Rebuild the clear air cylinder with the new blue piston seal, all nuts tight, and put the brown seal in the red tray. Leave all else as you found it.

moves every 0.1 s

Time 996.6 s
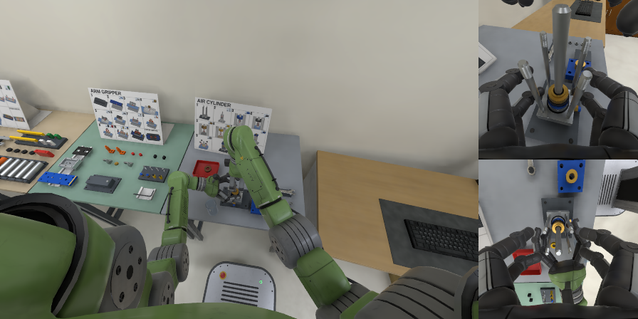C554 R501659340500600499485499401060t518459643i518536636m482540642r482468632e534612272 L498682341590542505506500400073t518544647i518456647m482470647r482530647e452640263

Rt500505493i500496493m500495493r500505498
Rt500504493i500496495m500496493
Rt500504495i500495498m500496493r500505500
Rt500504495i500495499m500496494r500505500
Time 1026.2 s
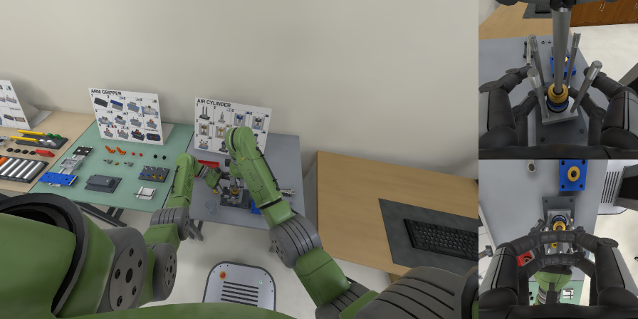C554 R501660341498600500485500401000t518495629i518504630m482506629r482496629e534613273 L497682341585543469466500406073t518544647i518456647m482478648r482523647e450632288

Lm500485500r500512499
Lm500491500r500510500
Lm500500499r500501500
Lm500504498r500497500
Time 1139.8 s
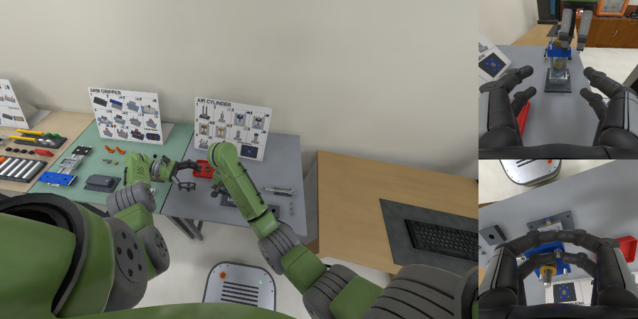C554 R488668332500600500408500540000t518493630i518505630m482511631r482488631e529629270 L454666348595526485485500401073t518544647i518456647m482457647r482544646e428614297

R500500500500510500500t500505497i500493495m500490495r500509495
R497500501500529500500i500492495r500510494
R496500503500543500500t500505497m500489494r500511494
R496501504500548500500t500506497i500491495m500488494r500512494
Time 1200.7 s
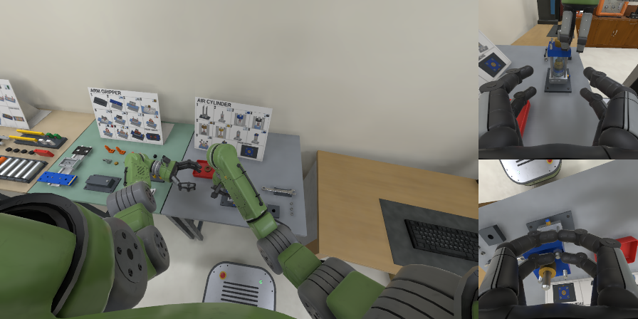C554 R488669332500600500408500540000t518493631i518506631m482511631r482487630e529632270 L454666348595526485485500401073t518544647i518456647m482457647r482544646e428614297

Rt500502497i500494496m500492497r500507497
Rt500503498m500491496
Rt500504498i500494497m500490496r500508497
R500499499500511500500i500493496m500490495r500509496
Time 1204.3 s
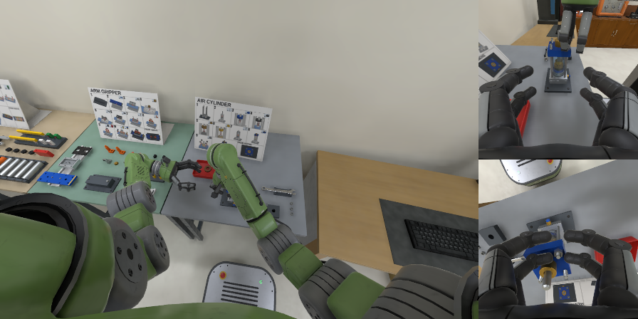C554 R489669332500600500408500540014t518485631i518515630m482516630r482484631e529631270 L454666348595526485485500401073t518544647i518456647m482457647r482544646e428614297

Rr500505500
Rt500504500i500495500m500495500r500505500
Rt500503500i500495500m500495500r500502500
Rt500503500i500495500m500500499r500500499
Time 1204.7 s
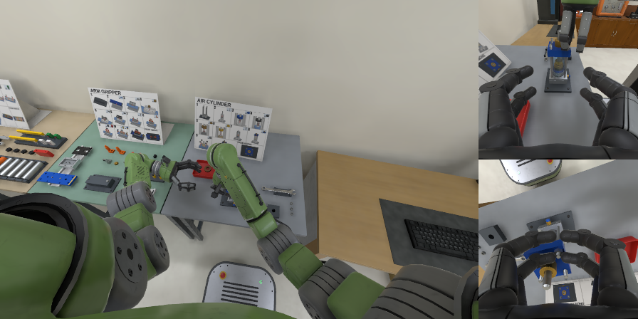C554 R488669332500600500408500540002t518491631i518509630m482512631r482488632e529631271 L454666348595526485485500401073t518544647i518456647m482457647r482544646e428614297

Rt500503500i500495500m500500499
R501500498t500504500
Rt500501499i500497498m500495498r500505498
Rt500502497i500495496m500493497r500507497
Rt500503497i500493496m500491497r500509497
Ri500493496m500490496r500509496
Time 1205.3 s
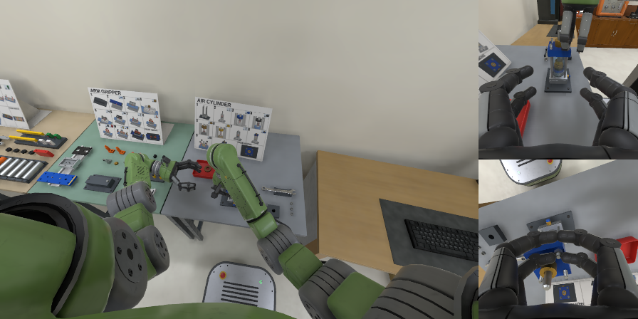C554 R488669331500600500408500540000t518493630i518505630m482512631r482488631e529631270 L454666348595526485485500401073t518544647i518456647m482457647r482544646e428614297

R500499499500503500500t500504498i500493496m500489495r500510495
R498500500500519500500t500505497i500493496m500489494r500511494
R496500502500537500500i500492495m500488493r500512493
R496500504500547501500t500506497i500491495m500487493r500513493
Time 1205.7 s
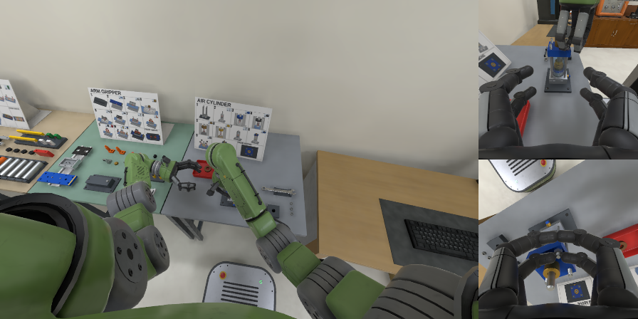C554 R487669332500600500422500562000t518493630i518505630m482511631r482488631e528631272 L453666348595526485485500401073t518544647i518456647m482457647r482544646e428614297

R496500505500549501500t501506496i500490494m500486492
R497500506500549500500t501507496r500514492
R498500506500545500500t500507495i500489493m500485491r500515491
R499500504500529500500i500488492m500484490r500516490
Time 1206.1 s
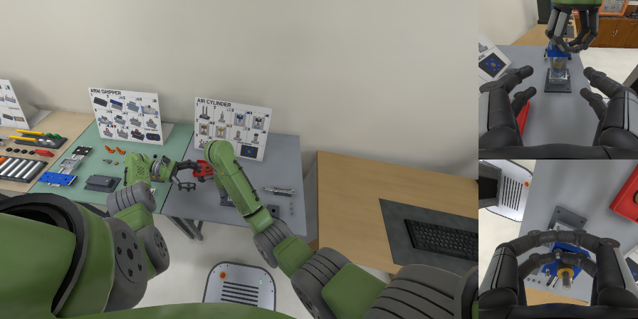C554 R486669335500600500479500598000t519494630i518505630m482511631r482488631e526631274 L453666348595526485485500401073t518544647i518456647m482457647r482544646e428614297

Rt500508495r500517490
Ri500487491m500483489r500518489
Rt500509494i500486491m500482489r500519489
hold
Rt500504496i500492494m500487492r500514492
Rt500497500i500503499m500497497r500505497
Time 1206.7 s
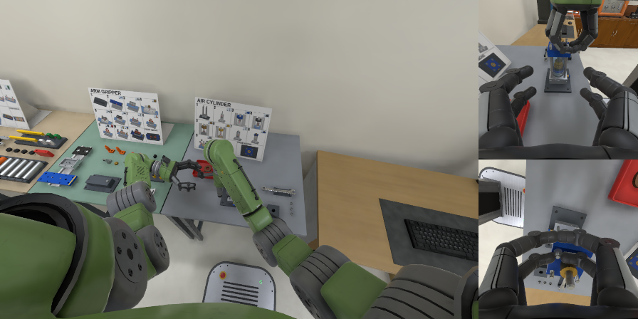C554 R486669335500600500489500599000t518494629i518504629m482511631r482487631e526631275 L453666348595526485485500401073t518544647i518456647m482457647r482544646e428614297

Rt500491501i500510501m500504499r500498499
Ri500511501m500505499r500497499
R500499499t500494501i500508502m500506500r500496500
Rm500503500
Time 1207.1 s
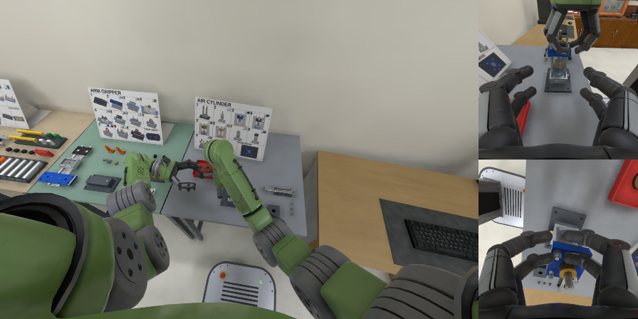C554 R486669335500600500489500599013t518485630i518515630m482516630r482485630e526631274 L454666348595526485485500401073t518544647i518456647m482457647r482544646e428614297

Rr500499500
R502499498501497500500
R502499496501481500500
R503499493500463500500
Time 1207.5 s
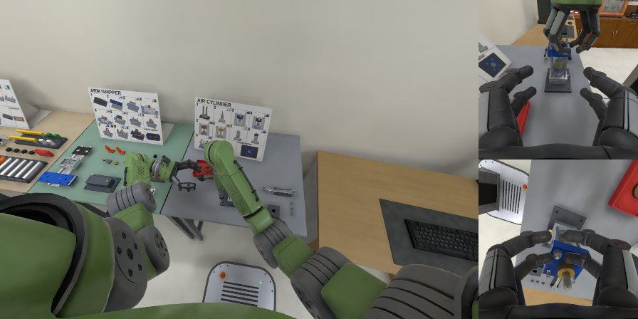C554 R486669335500600500471500596014t518484631i518515631m482516630r482484630e526631274 L454666348595526485485500401073t518544647i518456647m482457647r482544646e428614297

R504499492500453500500
R505499492500451500500
R506499493500451500500
R507500494499455500500
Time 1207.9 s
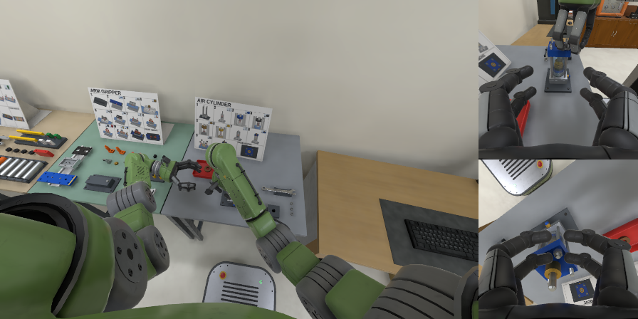C554 R488669332500600500417500555014t518484631i518515631m482516630r482484630e528632271 L454666348595526485485500401073t518544647i518456647m482457647r482544646e428614297

R505500497499471500500
hold
hold
R501499499501500500500
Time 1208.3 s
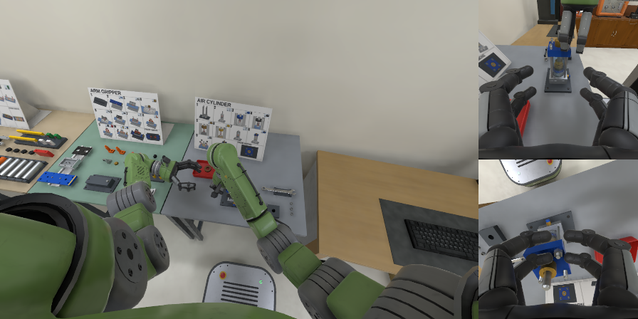C554 R488669332500600500408500540014t518484631i518515631m482516630r482484630e529631271 L454666348595526485485500401073t518544647i518456647m482457647r482544646e428614297

hold
R501499498500500500500
hold
hold
Rt500503500i500497500m500498500r500503500
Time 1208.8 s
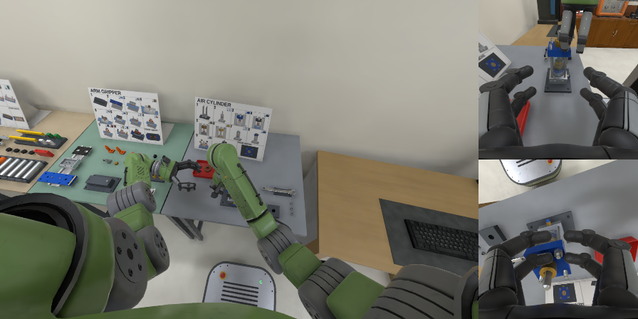C554 R488669332500600500408500540014t518484631i518515631m482516630r482484630e529631271 L454666348595526485485500401073t518544647i518456647m482457647r482544646e428614297

Rt500505500i500495500m500496500r500505500
Rt500505500i500495500m500496500
Rt500504500i500495500m500496500r500505500
Rt500503500i500495500m500496500r500502500
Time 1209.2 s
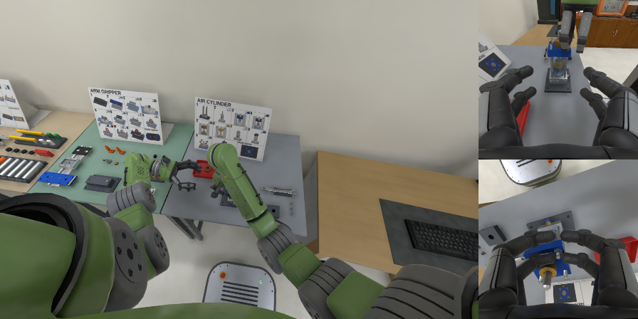C554 R488669332500600500408500540004t518490631i518510631m482512630r482488631e529631271 L454666348595526485485500401073t518544647i518456647m482457647r482544646e428614297

Rt500503500i500495500m500496501r500500499
Rt500504500i500495500m500501500r500500499
Rt500504500m500501500
Rt500501499i500496498m500496498r500504499
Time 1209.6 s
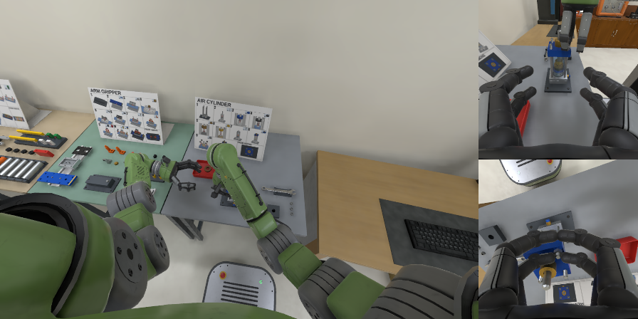C554 R488669332500600500408500540000t518493631i518506632m482512631r482488630e529631271 L454666348595526485485500401073t518544647i518456647m482457647r482544646e428614297

Rt500507494i500487490m500485492r500514492
Rt500514488i500477480m500475482r500524483
Rt500519483i500472473m500469473r500530474
R501499499500503500500t500518484i500472474r500531474
R499499500500519500500i500473475
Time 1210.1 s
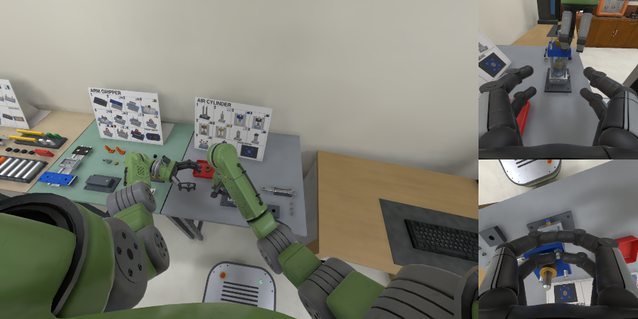C554 R488669332500600500410500544000t518494629i518504629m482511631r482488631e529631271 L454666348595526485485500401073t518544647i518456647m482457647r482544646e428614297

R496499502500537500500t500517486i500473476
R495499504500547500500
R496499505501549500500
R497499506501549500500
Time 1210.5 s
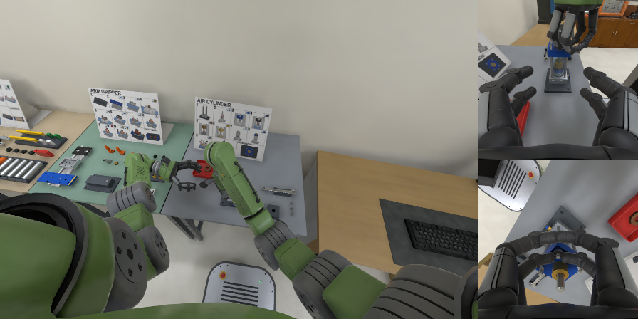C554 R486669334500600500456500590000t518494629i518504629m482511631r482488631e527631273 L454666348595526485485500401073t518544647i518456647m482457647r482544646e428614297

R498499506500545501500
R499499504500529501500
hold
hold
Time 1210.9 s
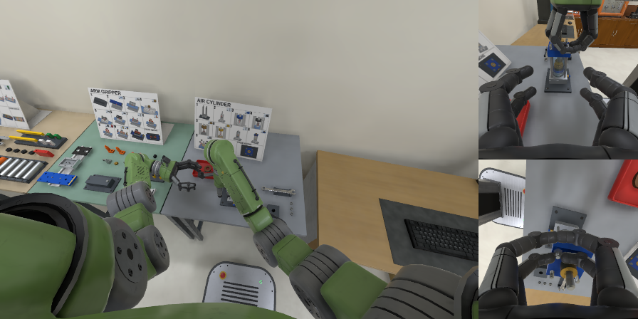C554 R486669335500600500489500599000t518494629i518504629m482511631r482487631e526631275 L453666348595526485485500401073t518544647i518456647m482457647r482544646e428614297

R500499499
Rm500469474r500531475
Rt501511491i500481484m500476482r500524482
Rt500500498i500497496m500491494r500510494
Rt500491501i500510501m500503499r500499499
Rt500491502i500512502m500505500r500497500
Rm500506500r500496500
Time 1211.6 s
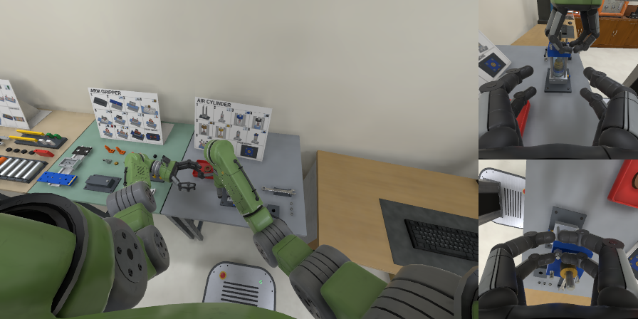C554 R486669335500600500489500599006t518488629i518510629m482512630r482487630e526631274 L453666348595526485485500401073t518544647i518456647m482457647r482544646e428614297

Rm500504500
R502499499500500500500m500501500r500499500
R502499498500497500500
R502499495500481500500
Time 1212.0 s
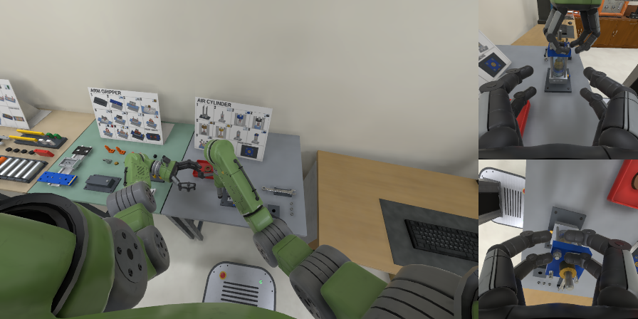C554 R486669335500600500488500599015t518484631i518515631m482516630r482484631e527631274 L454666348595526485485500401073t518544647i518456647m482457647r482544646e428614297

R503499493500463500500
R504499492500453500500
R505499492500451500500
R506500493500451500500
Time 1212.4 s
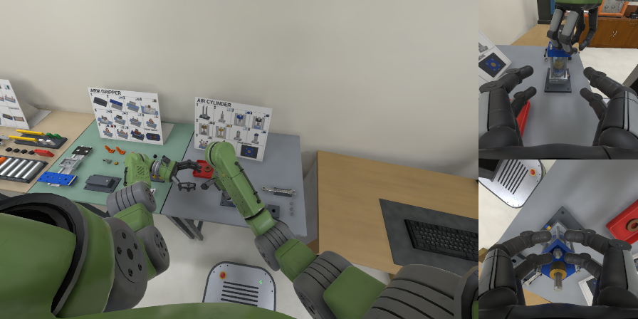C554 R487669333500600500434500575015t518484631i518516631m482516630r482484631e528632272 L454666348595526485485500401073t518544647i518456647m482457647r482544646e428614297

R506500494500455500500
R505499496500471500500
hold
R501500499500498500500
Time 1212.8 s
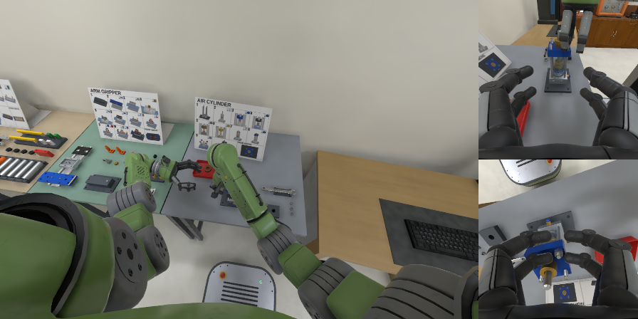C554 R488669331500600500408500540015t518484631i518516631m482516630r482484631e529632271 L454666348595526485485500401073t518544647i518456647m482457647r482544646e428614297

hold
hold
Rt500503500i500497500m500497500r500503500
Rt500506500i500495500m500495500r500505500
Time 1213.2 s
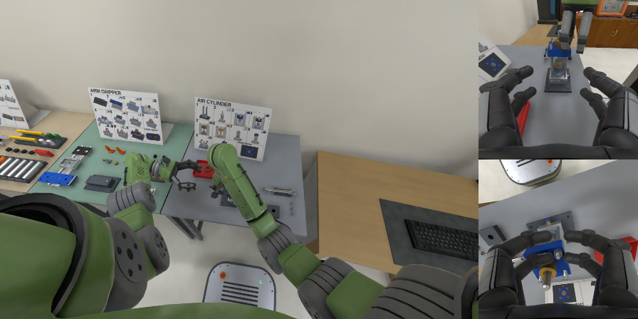C554 R488669331500600500408500540012t518486631i518514631m482514630r482485631e529632271 L454666348595526485485500401073t518544647i518456647m482457647r482544646e428614297

Ri500495500r500505500
R501499499t500504500i500495500m500495500r500505500
Rt500503500i500495500m500495500r500501500
R501499499t500503500i500495500m500500499
